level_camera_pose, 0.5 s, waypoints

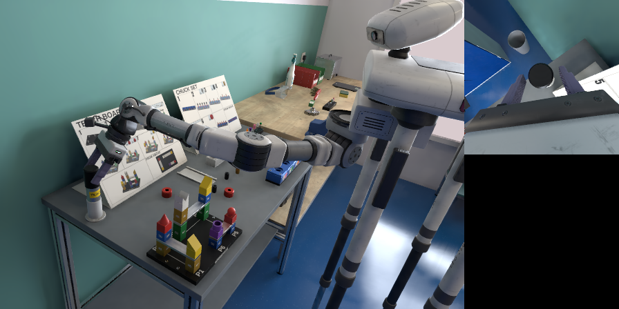R -347 538 809, -47 82 -33, -58 -1 81, 68. Base. Camera 1579, 6 47 88, 99 -12 0
R413635452453582467442499581068 B500500500

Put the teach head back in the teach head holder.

R422615458453582467442499581068
